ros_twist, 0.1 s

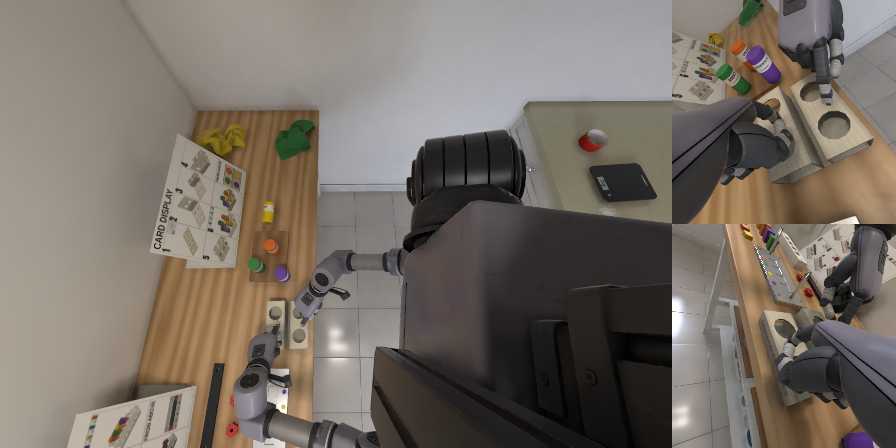R 252 -67 912, -1 1 -100, 55 84 0, 0, tips 33 78 94, 27 111 120, 5 40 64, -11 38 59, -27 36 54. L 351 72 945, -4 15 -99, -26 95 15, 0, tips 33 -78 95, 27 -111 121, 5 -40 64, -11 -37 59, -27 -36 54. Base. Camera 168 -53 1854, 5 -33 -94, -99 -14 0

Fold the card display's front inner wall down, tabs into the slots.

right_twist: {linear: {x: 0.005, y: 0.001, z: 0.001}, angular: {x: 0.00, y: 0.00, z: 0.00}}
right_gripper: {position: 0.000}
right_thumb: {thumb_x: 0.000, thumb_y: 0.000, thumb_z: 0.000}
right_index: {index_x: 0.000, index_y: 0.000, index_z: 0.000}
right_middle: {middle_x: 0.000, middle_y: 0.000, middle_z: 0.000}
right_ring: {ring_x: 0.000, ring_y: 0.000, ring_z: 0.000}
right_little: {little_x: 0.000, little_y: 0.000, little_z: 0.000}
left_twist: {linear: {x: 0.000, y: 0.000, z: 0.000}, angular: {x: 0.00, y: 0.00, z: 0.00}}
left_gripper: {position: 0.000}
left_thumb: {thumb_x: 0.000, thumb_y: 0.000, thumb_z: 0.000}
left_index: {index_x: 0.000, index_y: 0.000, index_z: 0.000}
left_middle: {middle_x: 0.000, middle_y: 0.000, middle_z: 0.000}
left_ring: {ring_x: 0.000, ring_y: 0.000, ring_z: 0.000}
left_little: {little_x: 0.000, little_y: 0.000, little_z: 0.000}
cmd_vel: {linear: {x: 0.000, y: 0.000}, angular: {z: 0.00}}
